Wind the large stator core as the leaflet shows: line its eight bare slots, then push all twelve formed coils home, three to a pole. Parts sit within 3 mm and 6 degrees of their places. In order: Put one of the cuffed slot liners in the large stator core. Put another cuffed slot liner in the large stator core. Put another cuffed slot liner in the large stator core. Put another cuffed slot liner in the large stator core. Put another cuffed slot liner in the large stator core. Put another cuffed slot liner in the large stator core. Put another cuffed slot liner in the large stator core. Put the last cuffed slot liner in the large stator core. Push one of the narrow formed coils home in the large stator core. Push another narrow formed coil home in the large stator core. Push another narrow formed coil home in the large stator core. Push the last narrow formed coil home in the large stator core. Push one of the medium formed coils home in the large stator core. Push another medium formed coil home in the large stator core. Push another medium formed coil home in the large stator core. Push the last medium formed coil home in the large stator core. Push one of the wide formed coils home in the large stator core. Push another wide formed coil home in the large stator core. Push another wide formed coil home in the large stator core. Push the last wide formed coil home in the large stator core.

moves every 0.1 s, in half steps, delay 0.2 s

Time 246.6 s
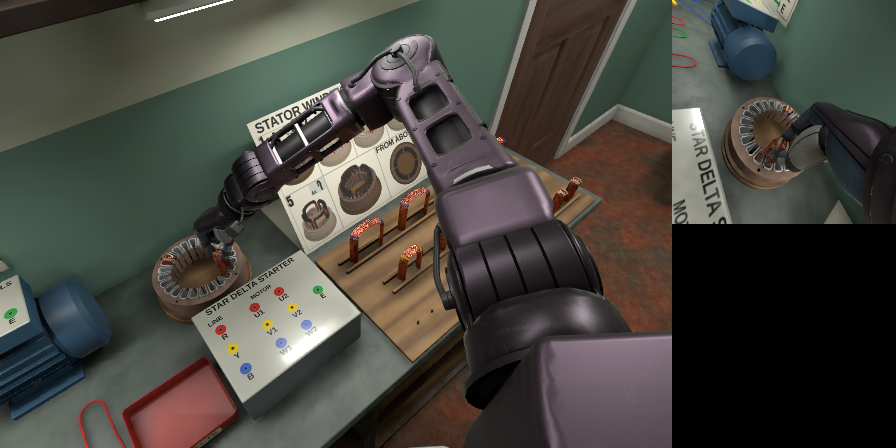C548 R440637360497599485404502529000t513529604i514546605m505537558r491535551l482534547e522560367

hold
hold
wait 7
R499500497501502503500
R499500497501504503500
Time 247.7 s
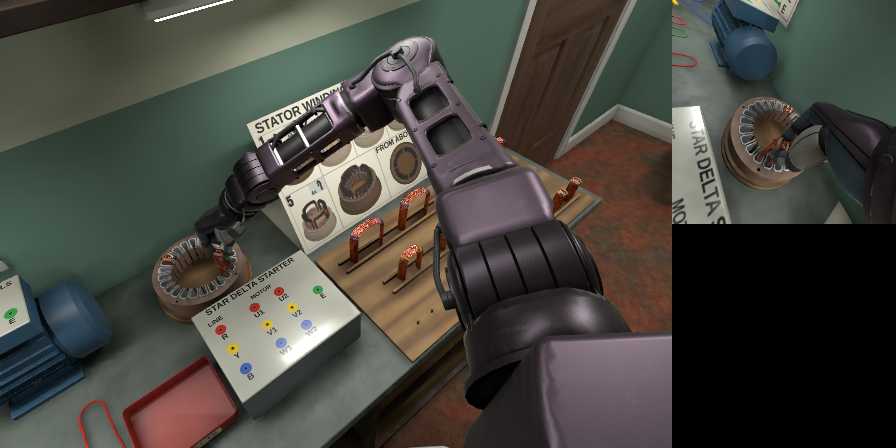C548 R440637360497599485404501529000t513529604i514546605m505537558r491535551l482534547e522561367

R500502496
hold
R501502498502502501500e509518501
R501504498
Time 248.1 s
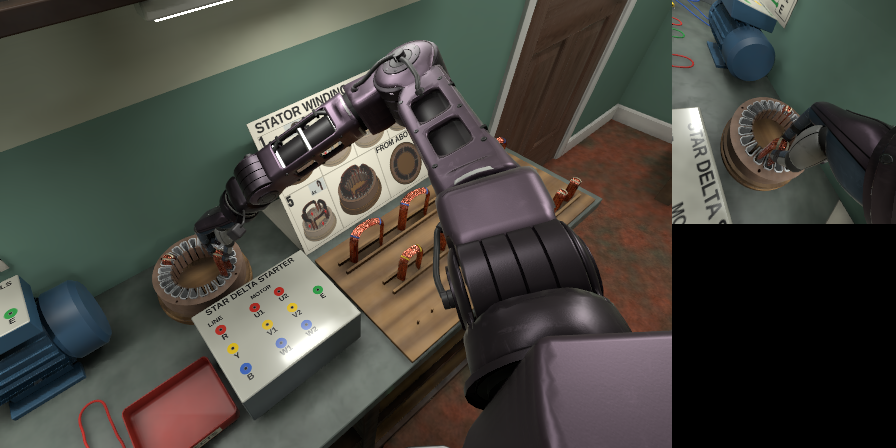C548 R440637360495599485405500530000t513529604i514546605m505537558r491535551l482534547e523562367

R501506498
R501508498e507526500
R499508497
R499508497
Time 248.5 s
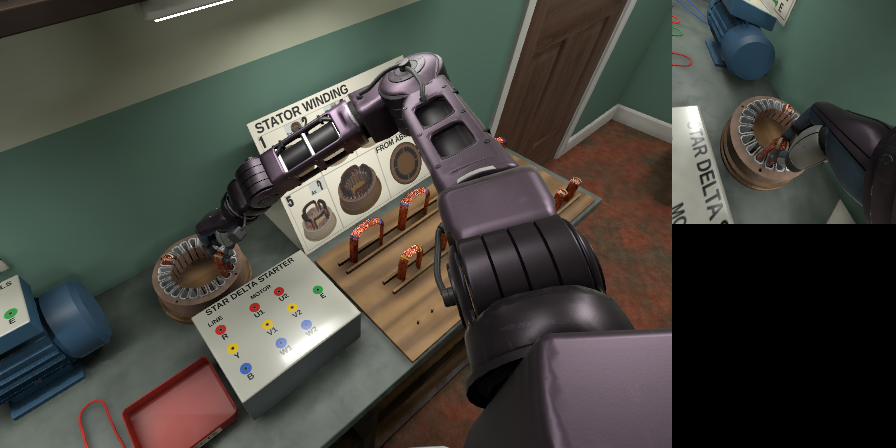C548 R440638360495599486405499531000t513529604i514546605m505537558r491535551l482534547e525567367

R501508498
R501510498
R499510497
R499510497
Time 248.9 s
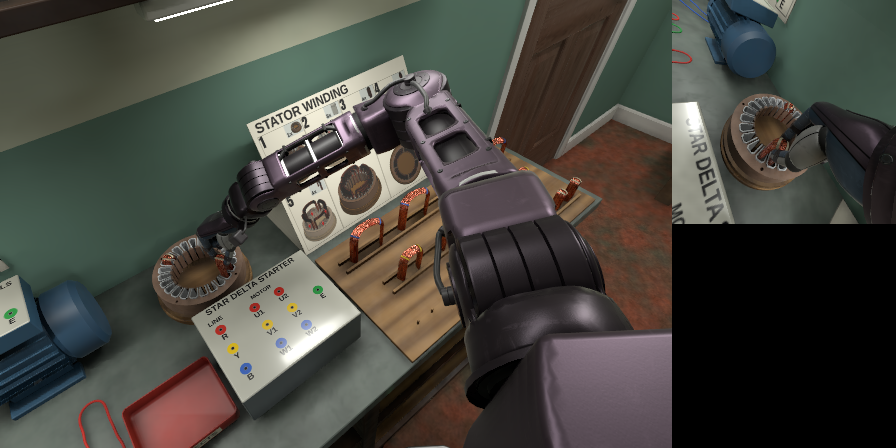C548 R440640360495599486405500531000t513529604i514546605m505537558r491535551l482534547e526572367

R499510497
R499510497
R501512498
R501512498
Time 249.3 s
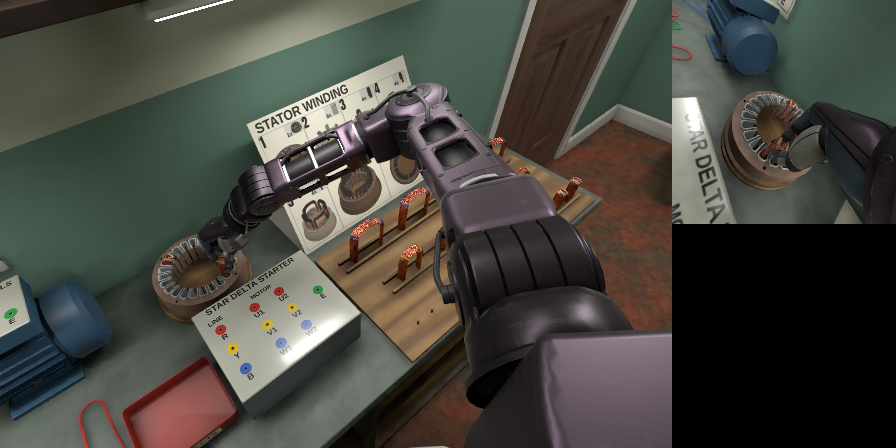C548 R440643360495599486405500531000t513529604i514546605m505537558r491535551l482534547e527576366

R501510498
R501506498
hold
hold
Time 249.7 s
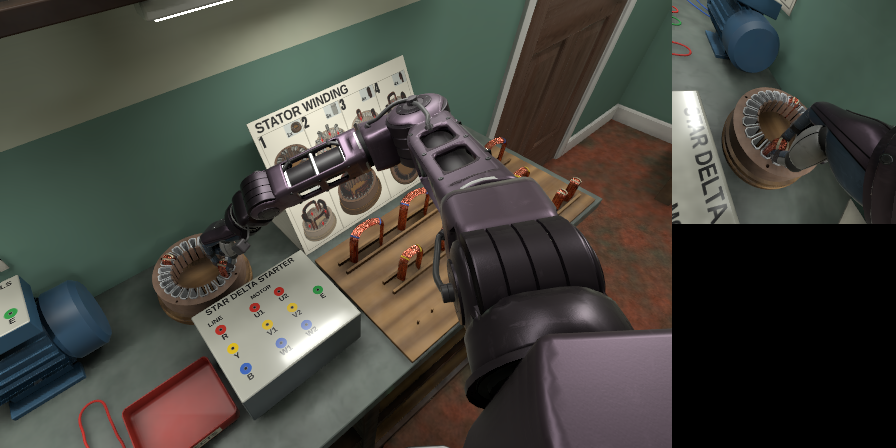C548 R440645360495599486405499531000t513529604i514546605m505537558r491535551l482534547e527579366

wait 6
Rt500502499i500498499
Rt500501500i500499500
Rt500499500i500501500
Rt500496500i500504500
Rt500494500i499507500
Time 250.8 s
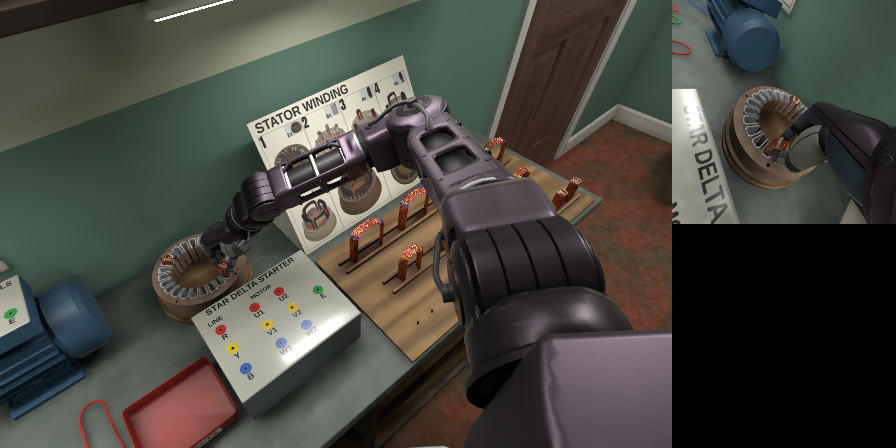C548 R440646360495599486405499531000t513529604i514546605m505537558r491535551l482534547e527580366

Rt500488500i499515499m500500502r500500502l500500501
Rt500489500i499515499m500499503r500499503l500499502
Ri500510499r500499504
Rt500500501i500502500m500500502l501499502
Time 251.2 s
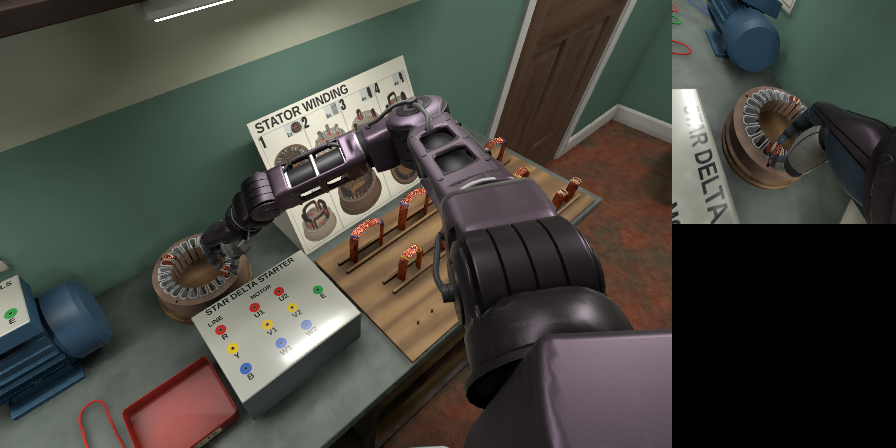C548 R440646360495599486405499531014t513520604i513556605m505537559r491534552l482534547e527580366

R501500498t500503501i500497501m500501502
hold
Rt500502500l500500501
hold
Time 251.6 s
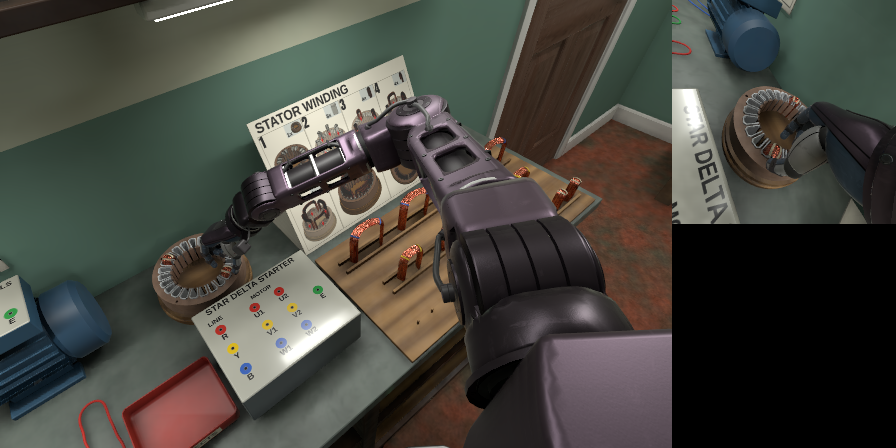C548 R440646360495599486405499531019t513518605i513561605m505536561r491534555l482532549e527580366

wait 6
R502494497
R502490497t500501500i500499500
R503488495t500506499i500494499l500500499
R503490495t500501500i500499500l500501500
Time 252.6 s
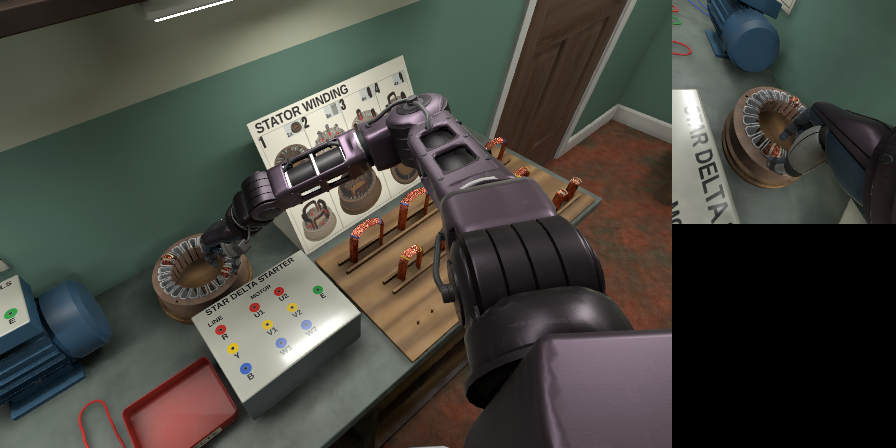C548 R440646360495599486405499531017t513519605i513560605m505537562r491534555l482532550e527579366

Rt500506499i501494499l500500499
Rt499500500i500501500l501500500
hold
Rt500503500i500497500
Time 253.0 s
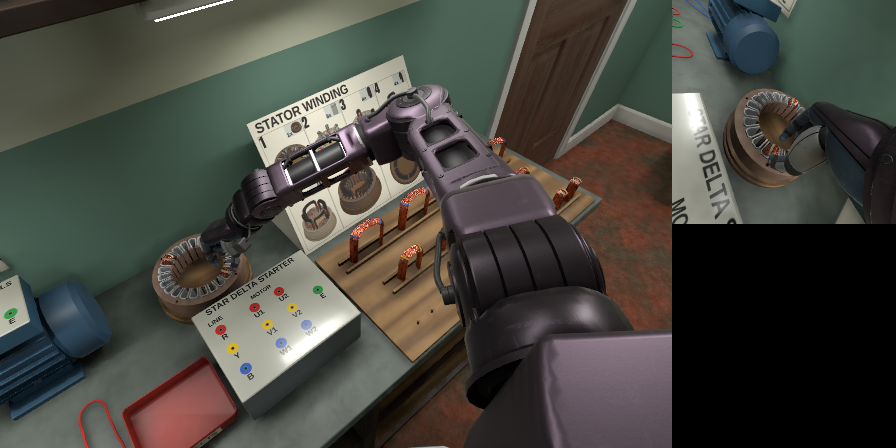C548 R441644359495599486405499531010t513523604i513555605m505537562r491534555l482533550e527576366

Ri500497500
Rt500504500i500496500
Rt500504500i500497500
Ri500497500
Rt500503500i500496500
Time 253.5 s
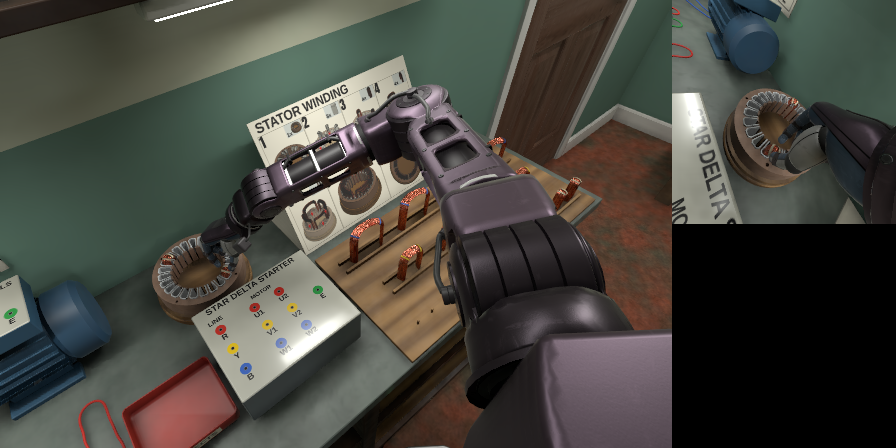C548 R441644360495599486405499531006t513526604i513553605m505537562r491534555l482533550e527576366

Rt500504500i500496500
Ri500496500
Rt500504500i501496500
Rt500504500i501496500
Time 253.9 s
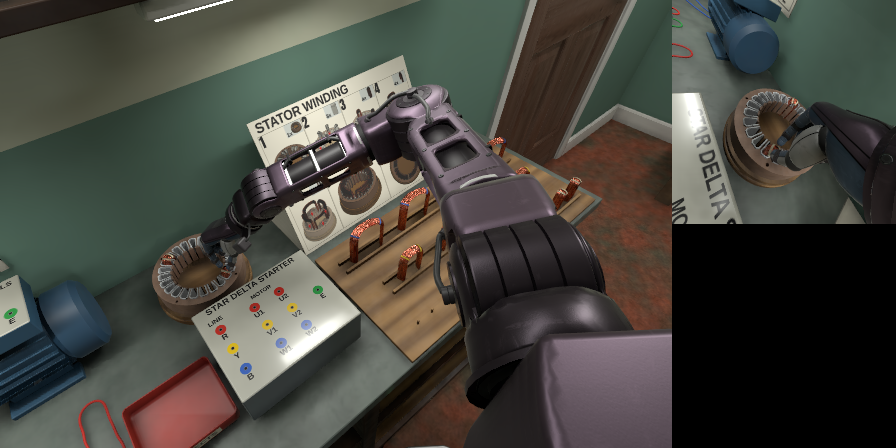C548 R441644360495599486405499531001t513530604i513549605m505537562r491534555l482533550e527576366

Rt500504500i501496500
Rt500504500i500496500
Rt500504499i500496499
Rt501510496i502489496m500500498r500500498l500500499
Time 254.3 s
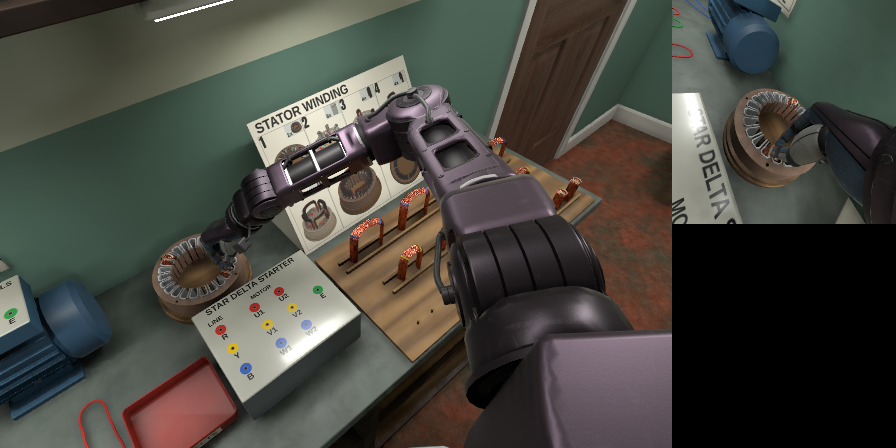C548 R441644360495599486405499531000t513534604i514545605m505537562r491534555l482533550e527576366

Rt501516494i503484493m500500497l500500498
Ri503484493r500500497
Rt502515494m500500497l501500498
R501500498m500500497r500500498l501501498
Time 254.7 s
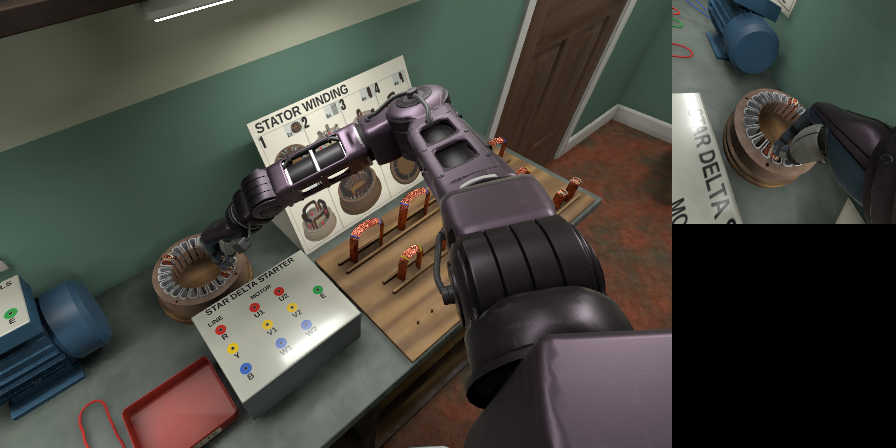C548 R441644360495599486405499531000t512536604i514543605m505537560r491534554l482533548e527576366

R501504498t503515494r500500498
R499506497m500500497r500500498l500500498
R499510497r500500498l500500498
R499514497m500500498r500500498
R498500499m500500498r500501498l500501498
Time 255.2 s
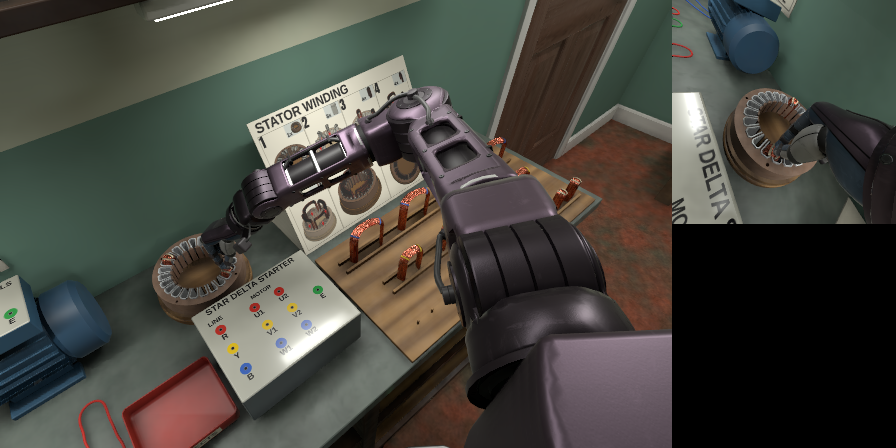C548 R441644359495599486405499531000t511536604i514543605m505537556r492534551l482534546e527577366

R498500499r500501498
Rm500501498
Rr500501499l500501499
hold
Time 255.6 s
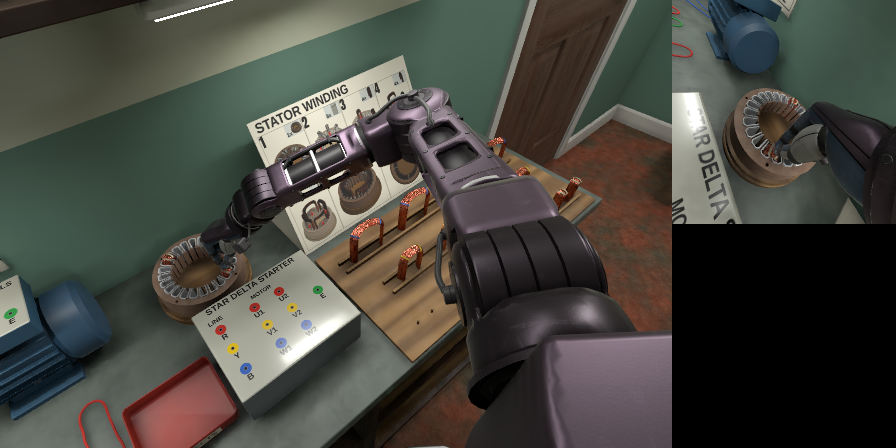C548 R440644360495599486405499531000t511537604i514543605m505537554r492534548l482534544e527577366

Rr500501499
Rr500501499
R502492497
R502478497
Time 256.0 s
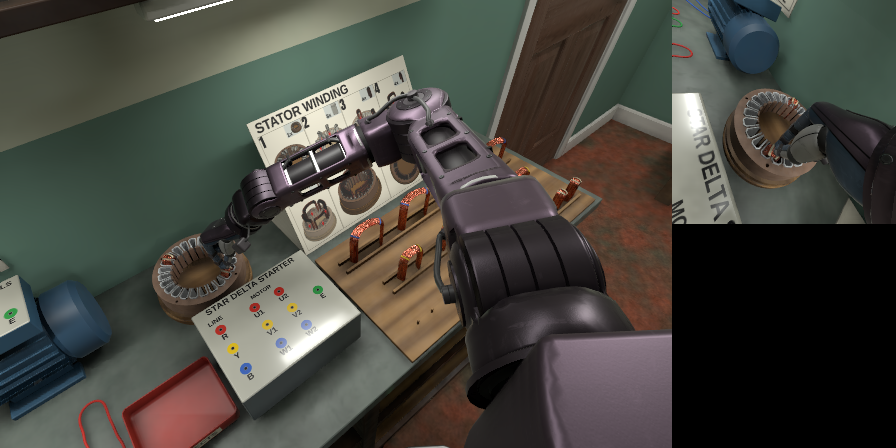C548 R441644360495599486405499531000t511537604i514543605m505538552r492535547l482535543e527577366

R503464495t503513495i503486494m500500501r500500501l500500501e477412507
R511458490t502505497i501494497m500499504r500500503l500500502
R522456487501502498500t502495500i500504500m500499508r500498507l501498505
R535458481499506497500t501488500i499511500r500499504l501498506
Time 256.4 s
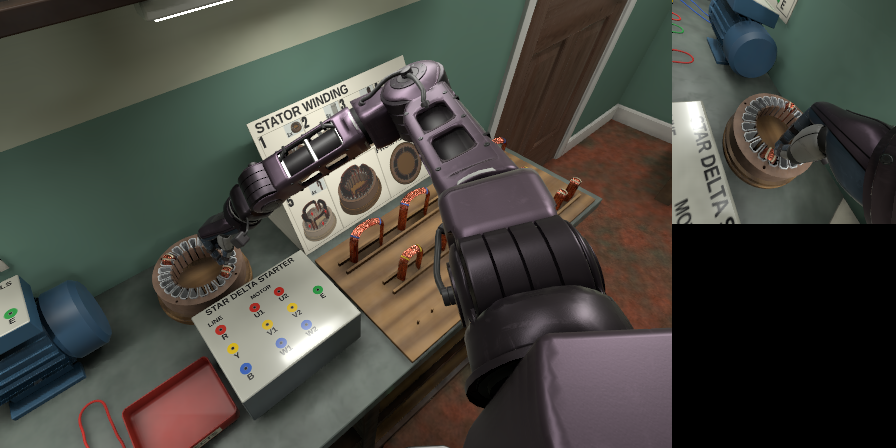C548 R441639359494599486405499531000t511536604i514543605m505538553r492536547l482535543e525568367

R543458479499508497500t501492500i499508500m500500505
R547460477499508497500t500487500i499513500r500500502l500499503
R542466476501506498500t500494500i499506500m500500502
R532474482501504498500t500491500i500509500l500500501
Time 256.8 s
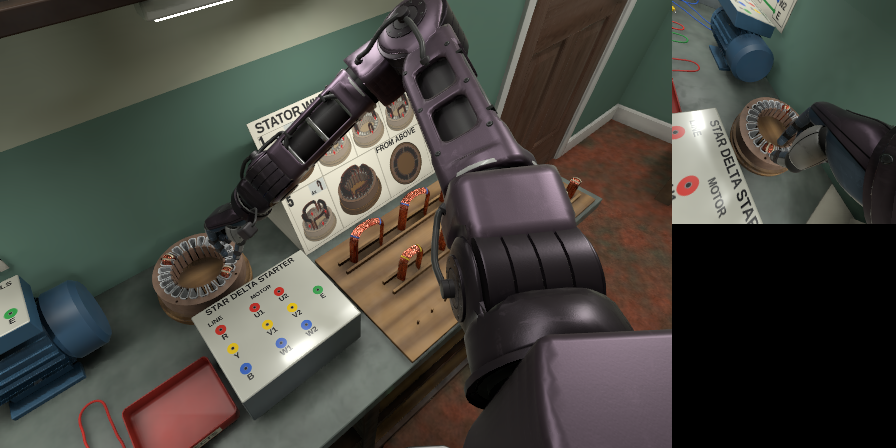C548 R448630356495599486406500535004t513527604i513552605m506537561r492534552l482533549e523548366

R522482487499504497500i500505500r500500502
R511490493
hold
hold
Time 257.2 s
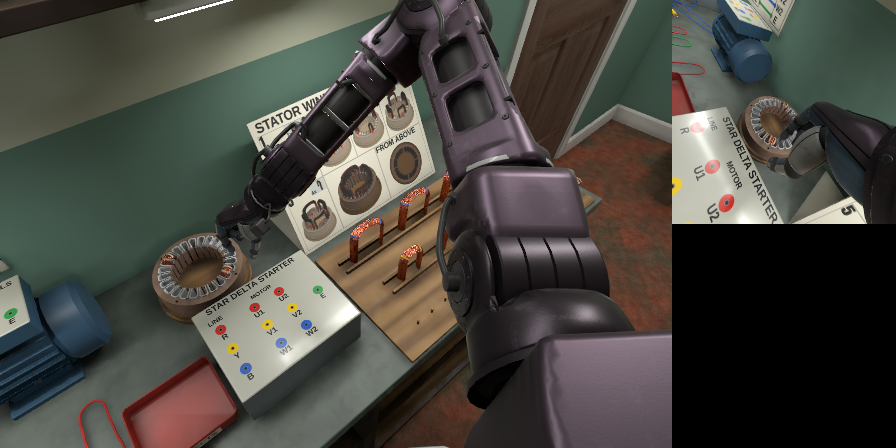C548 R455625352496599486408501539018t513518604i513561605m506537562r492534555l482533550e528540364

hold
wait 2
B500500496
B499498485
B497496470
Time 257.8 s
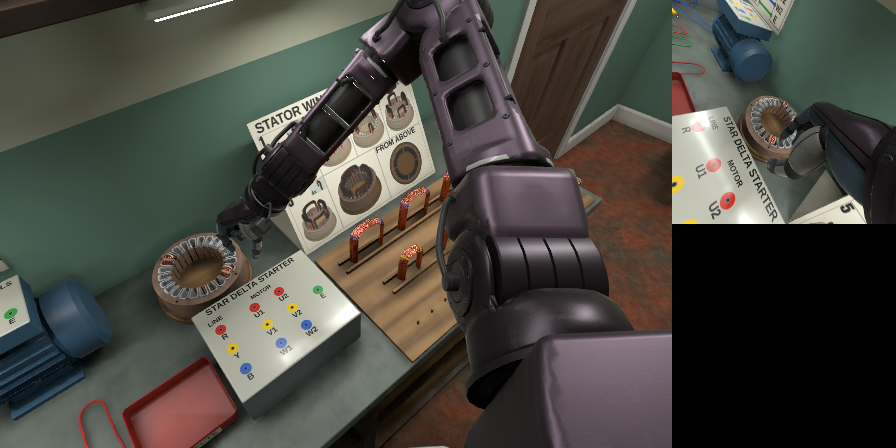C548 R455625352496599486408502539019t512517604i513561605m506537562r492534556l482533550e528539364

B496495456
B495494444
B494493435
B493493429
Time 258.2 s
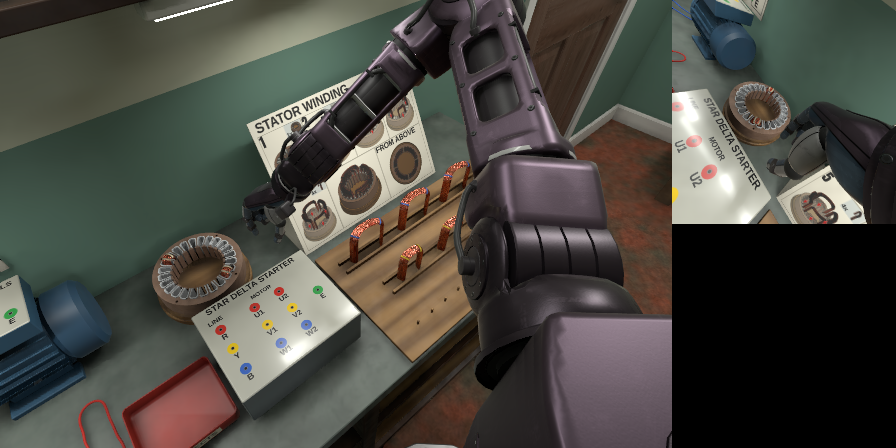C548 R467625363495599487412502548020t512517604i513561605m506537562r492534556l482533550e538539366

B493492426
B493492426
B494492430
B494493437
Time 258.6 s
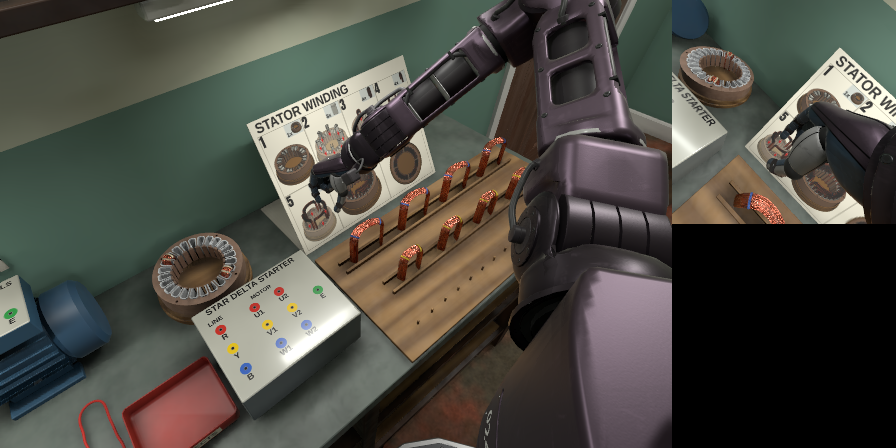C548 R495625381492599488424502565020t512517604i513561605m506537562r492534556l482533550e565539369

B495495448
B496496460
B498497474
B499499489
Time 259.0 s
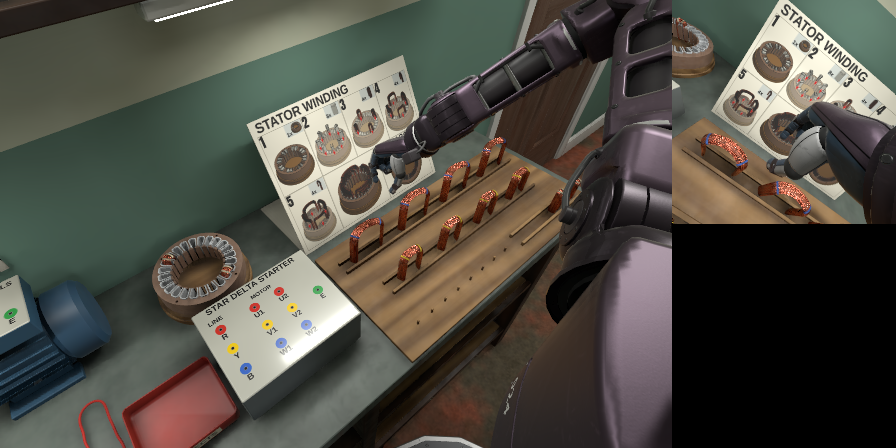C548 R522625391490599490436502577020t512517604i513561605m506537562r492534556l482533550e589539367

hold
hold
hold
hold
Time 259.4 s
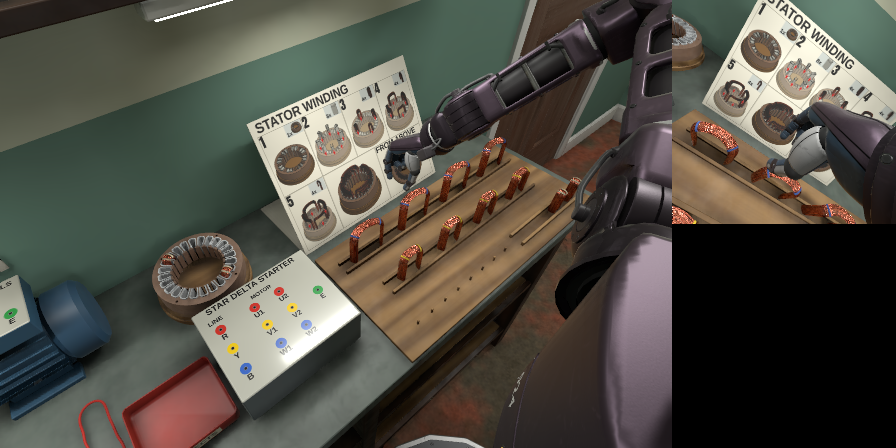C548 R526625393490599490439502579020t512517604i513561605m506537562r492534556l482533550e596539366

hold
R521500501499500502500
R546500505
R572502508498500503500
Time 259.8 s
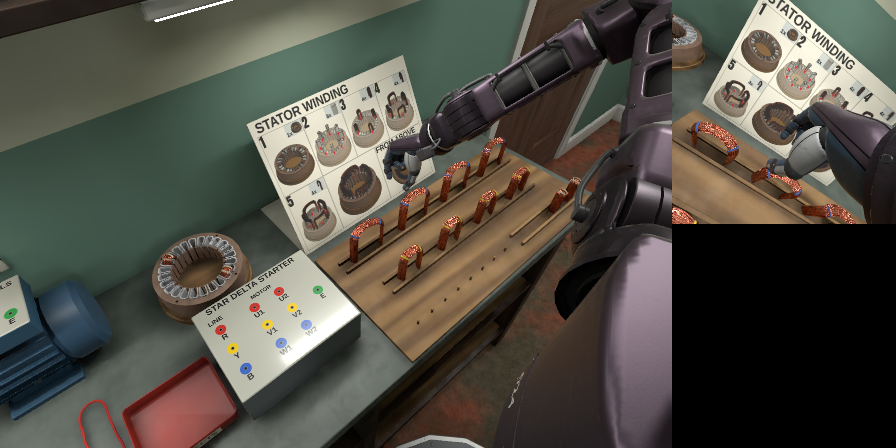C548 R527625392490599490439502579020t513517604i513561605m506537562r492534556l482533550e595539366

R589504511497500505500
R597504514496502507500
R594502515496502507500
R594504515495500504500
